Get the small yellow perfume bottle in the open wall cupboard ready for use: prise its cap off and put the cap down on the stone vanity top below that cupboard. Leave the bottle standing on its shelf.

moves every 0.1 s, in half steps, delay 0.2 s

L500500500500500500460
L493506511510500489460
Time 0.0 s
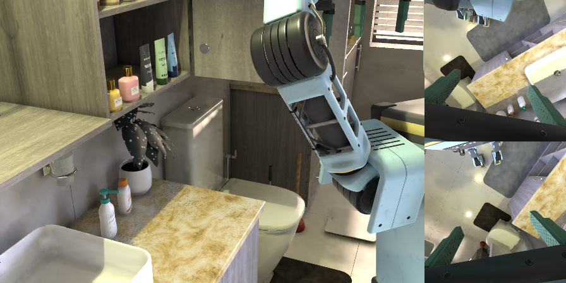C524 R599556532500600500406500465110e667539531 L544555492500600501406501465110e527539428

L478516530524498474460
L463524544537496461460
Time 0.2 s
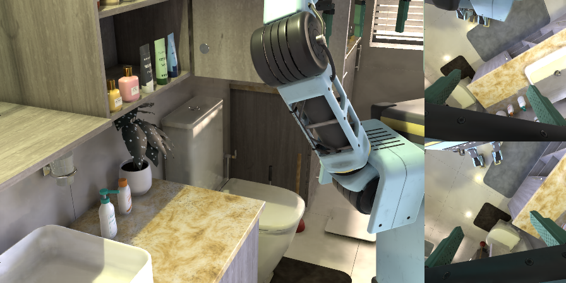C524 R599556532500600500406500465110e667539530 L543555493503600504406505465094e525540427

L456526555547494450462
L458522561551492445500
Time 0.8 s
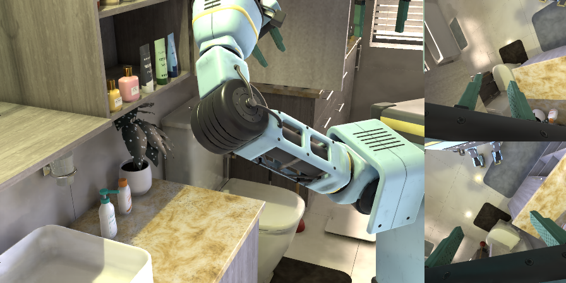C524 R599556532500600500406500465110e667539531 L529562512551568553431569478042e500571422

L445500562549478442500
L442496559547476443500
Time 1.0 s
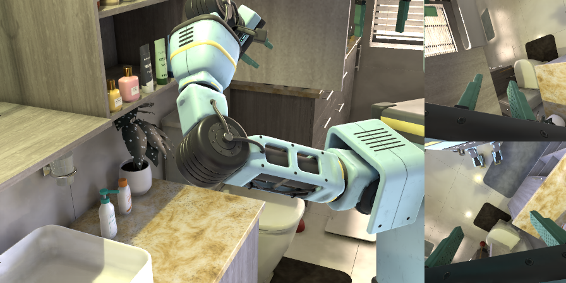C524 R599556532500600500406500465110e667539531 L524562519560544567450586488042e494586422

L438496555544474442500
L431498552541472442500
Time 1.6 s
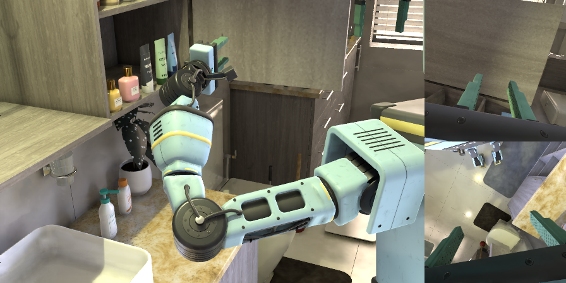C524 R599556532500600500406500465110e667539530 L501563537538469587512595528042e491624427

L411514539529462437500
L410520537525460438500
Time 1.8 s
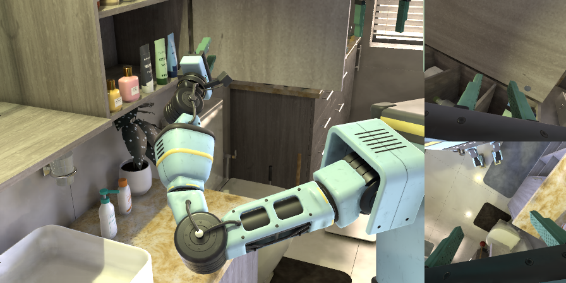C524 R599556532500600500406500465110e667539531 L492564542517452586529586542042e492633431

L410524532522460437500e504528552
L411526527521458435500e505526565
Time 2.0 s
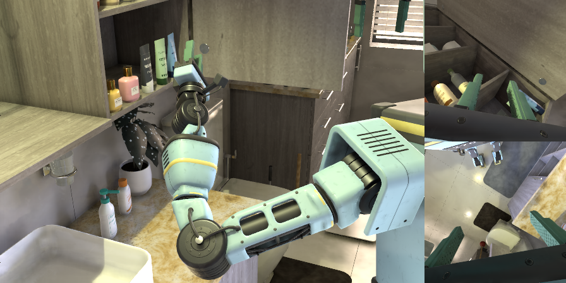C524 R599556532500600500406500465110e667539530 L482566547492443582541573555042e493638436

L410530522518458435500e507526580
L413530516515456437500e513524593
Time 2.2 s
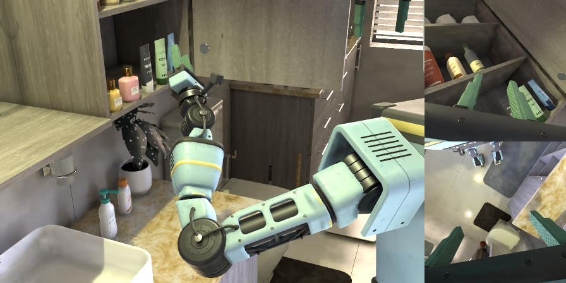C524 R599556532500600500406500465110e667539531 L472569550465442574547557567042e494641443

L419536513512456436500e520520605
L428530505511456437500e526510615
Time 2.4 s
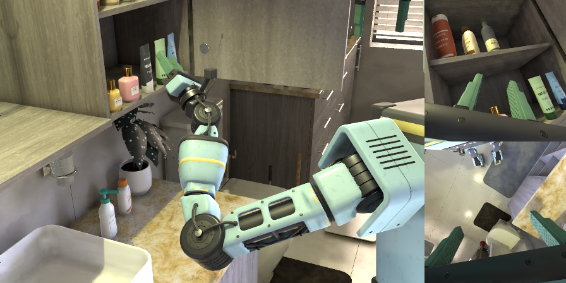C524 R599556532500600500406500465110e667539531 L463572552441449563548541578042e495644453

L438532498509456435500
L448532492508456434500
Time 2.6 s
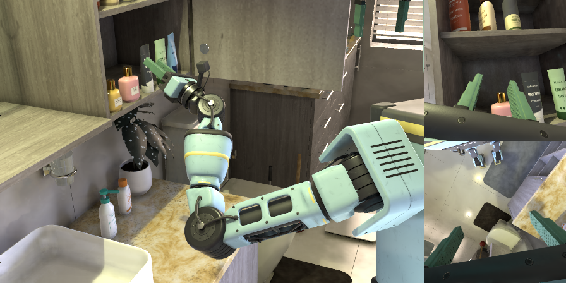C524 R599556532500600500406500465110e667538530 L453577553417468546540523589042e498645466

L460530489507458435500
L478528488505462436500
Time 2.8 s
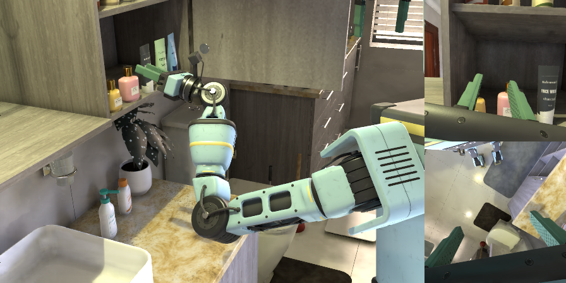C524 R599556532500600500406500465110e667539531 L448580552406489531530512595042e502644479

L493524488504466441500
L503518489502472450500
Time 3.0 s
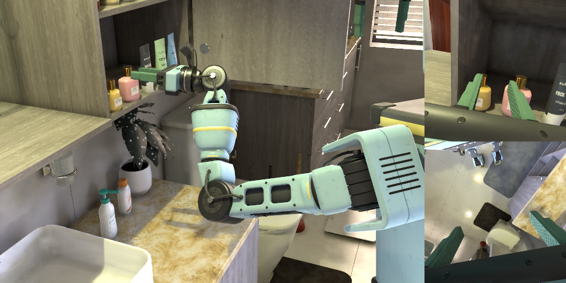C524 R599556532500600500406500465110e667539531 L447582551402506521521506598042e505638490

L511512491503478458500
L511506495502486473500
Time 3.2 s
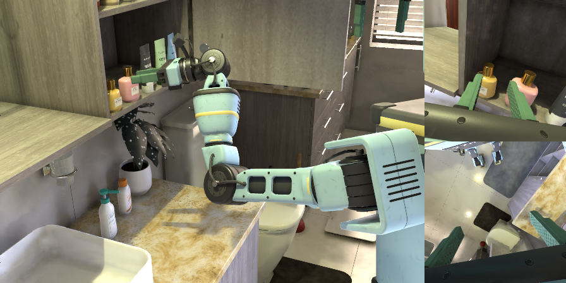C524 R599556532500600500406500465110e667539531 L448585550404528508509501600042e508632497

hold
hold
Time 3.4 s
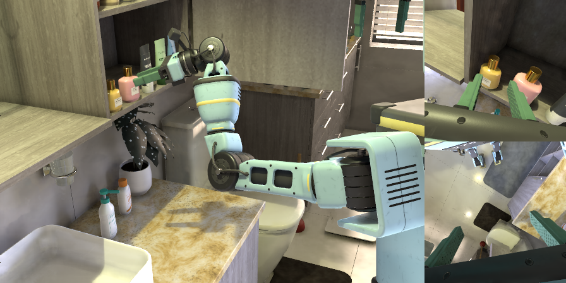C524 R599556532500600500406500465110e667539531 L449585550407535505505500600042e510628501

hold
hold
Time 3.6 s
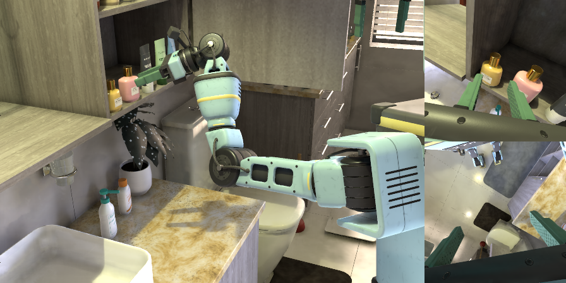C524 R599556532500600500406500465110e667539531 L449585550407536505505500600042e510628502

hold
L480502498500500500503
L458506497
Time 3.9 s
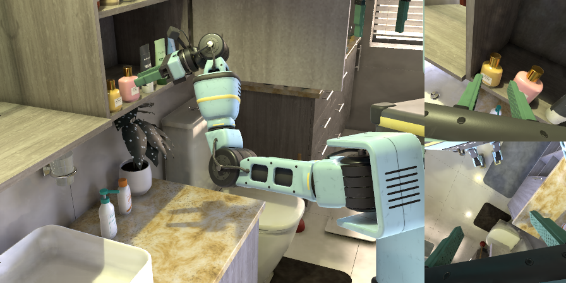C524 R599556532500600500406500465110e667539531 L449585550407536505505500600042e510628502

L444508497500500500495
L441506499
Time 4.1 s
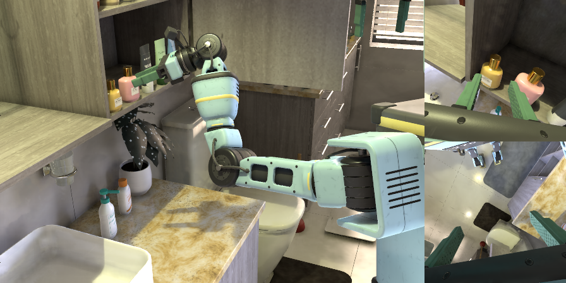C524 R599556532500600500406500465110e667539531 L443586549407536504505500600045e509627501

L446506500
L451506500
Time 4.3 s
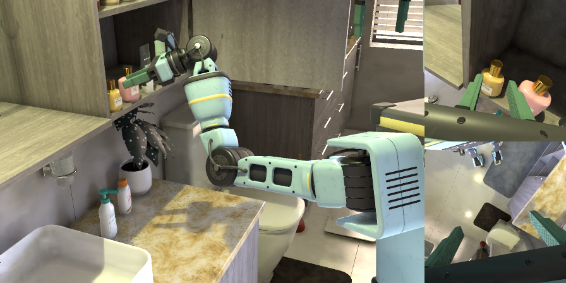C524 R599556532500600500406500465110e667539531 L437587549407536505505500600040e508625500

L459504502
L471502502
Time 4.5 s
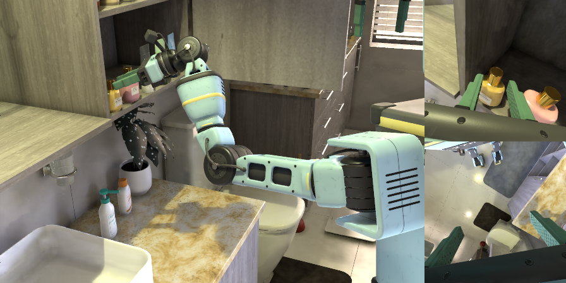C524 R599556532500600500406500465110e667539531 L432587549407536504505500600040e507624499

L484502501
hold
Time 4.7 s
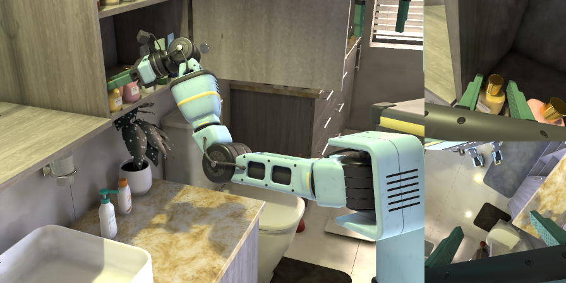C524 R599556532500600500406500465110e667539531 L428588550407536504505500600040e506622499

hold
hold
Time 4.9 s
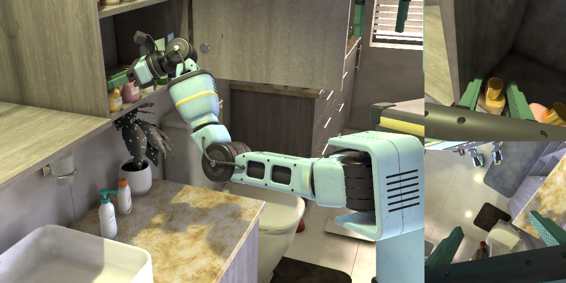C524 R599556532500600500406500465110e667539531 L428588550407536505505500600040e506622498

L500500500500500500490
L502500499
L505502497
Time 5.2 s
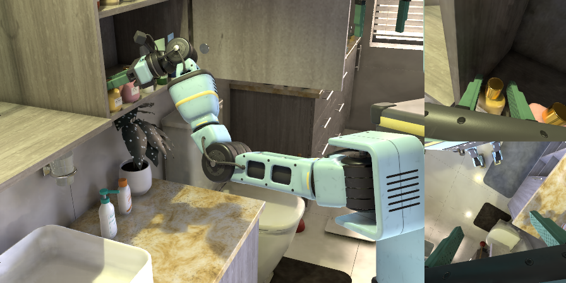C524 R599556532500600500406500465110e667539531 L428588550407536505505500600040e506622498

L503506498
L502508499
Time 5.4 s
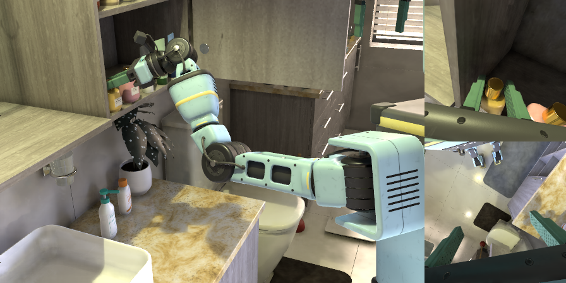C524 R599556532500600500406500465110e667539531 L428588549407536505505500600030e506623498

L500510500
L500510500
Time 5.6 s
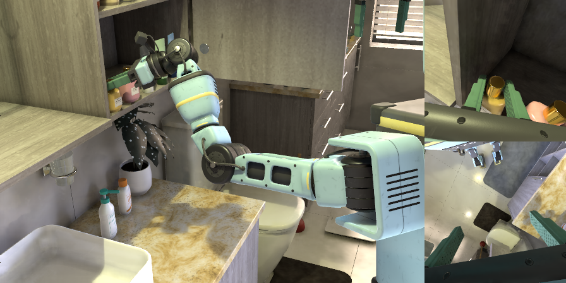C524 R599556532500600500406500465110e667539531 L428589549407536505505500600030e506623498

L500500500
hold
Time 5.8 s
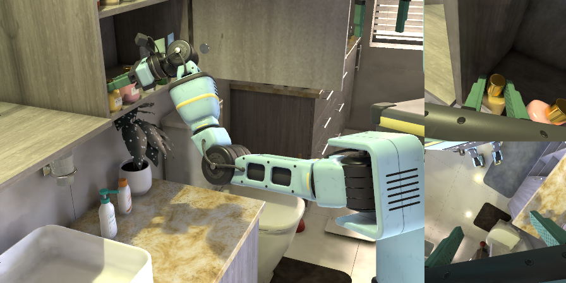C524 R599556532500600500406500465110e667539531 L428589549407536505505500600030e506624498

hold
hold
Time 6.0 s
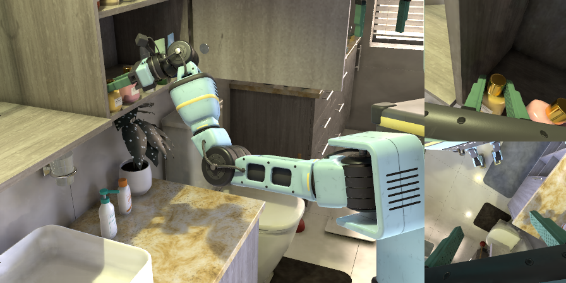C524 R599556532500600500406500465110e667539531 L428589549407536505505500600030e506624498

hold
hold
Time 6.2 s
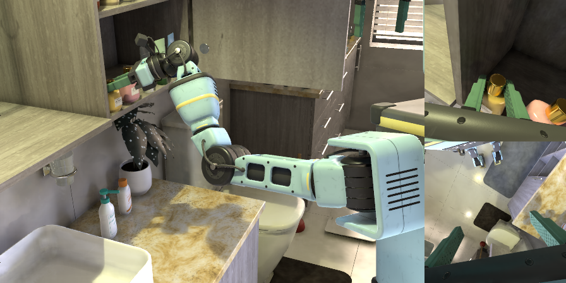C524 R599556532500600500406500465110e667539531 L428589549407536505505500600030e506624498

hold
L498502501500500500470
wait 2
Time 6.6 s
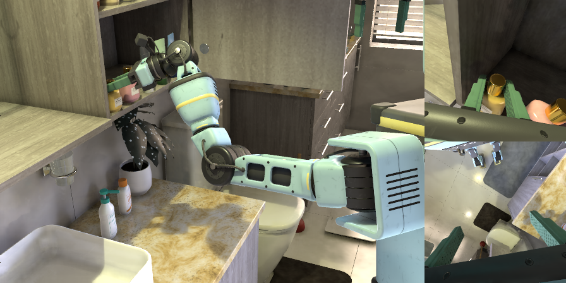C524 R599556532500600500406500465110e667539531 L428589549407536505505500600028e506624498

hold
hold
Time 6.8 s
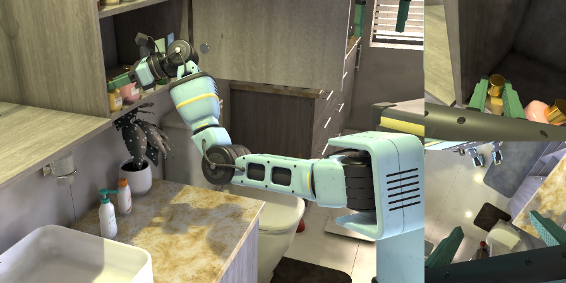C524 R599556532500600500406500465110e667539531 L428589549407535505505500600023e506624498

L499504498506500499500
L499504498511500498500
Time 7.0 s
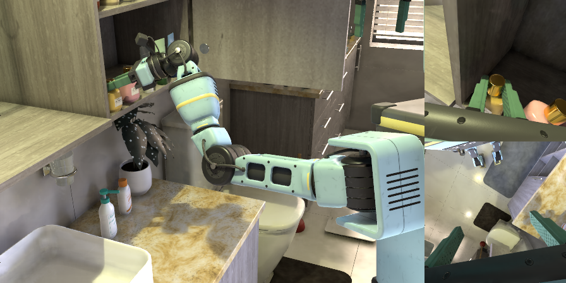C524 R599556532500600500406500465110e667539531 L428589549407535505505500600023e506624498

L499504498512500497500
L499502498512500497500
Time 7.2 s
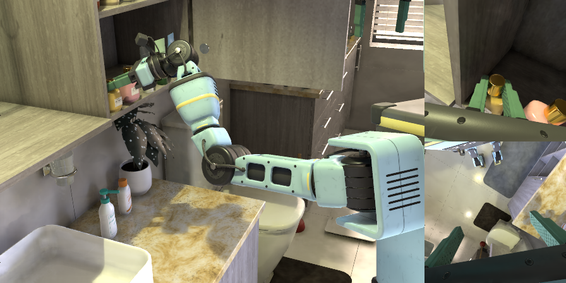C524 R599556532500600500406500465110e667539531 L428589549407535507505496600023e506624498

L499500498509500499500
L500494500
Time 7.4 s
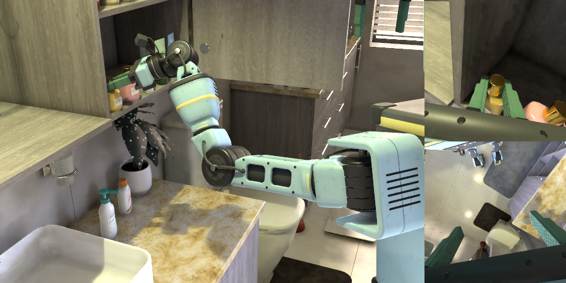C524 R599556532500600500406500465110e667539531 L428588549407535508505491599023e506625497

L500488500497500499500
L500482500493500500500
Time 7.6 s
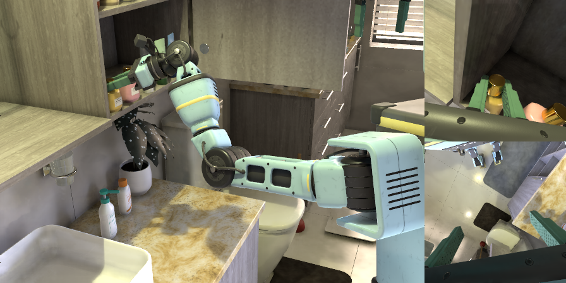C524 R599556532500600500406500465110e667539531 L428588549407535509505490599023e506625498

L500480500490500499500
L501480502488500500500
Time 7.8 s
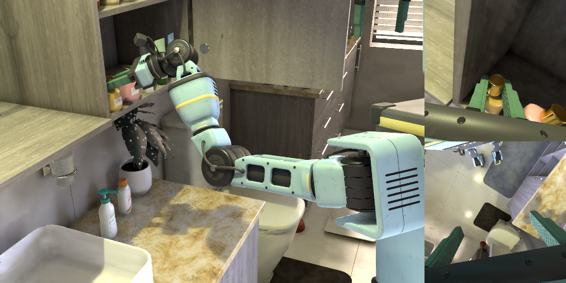C524 R599556532500600500406500465110e667539531 L428587549407536508505491599023e506623498

L501488502
hold
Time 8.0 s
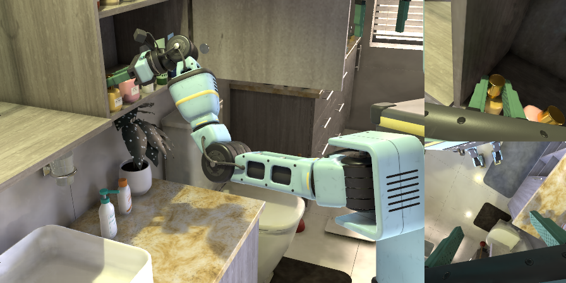C524 R599556532500600500406500465110e667539530 L428584549407536507505495600023e506620499

hold
hold
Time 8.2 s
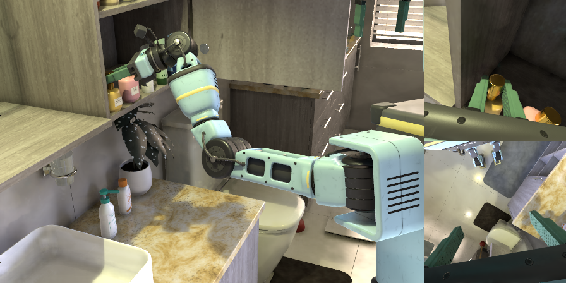C524 R599556532500600500406500465110e667539531 L429583549407536506505497600023e506619499

L522498498
L550500497498500501500
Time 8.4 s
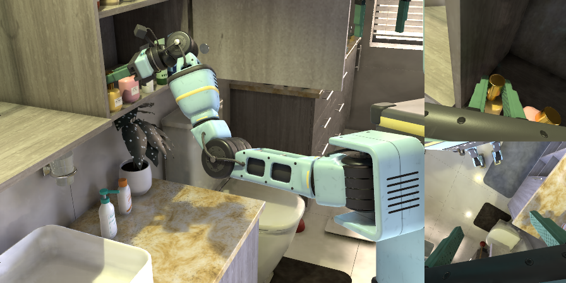C524 R599556532500600500406500465110e667539531 L428583549407536506505497600023e506619499

L572506498496500500500
L578518497
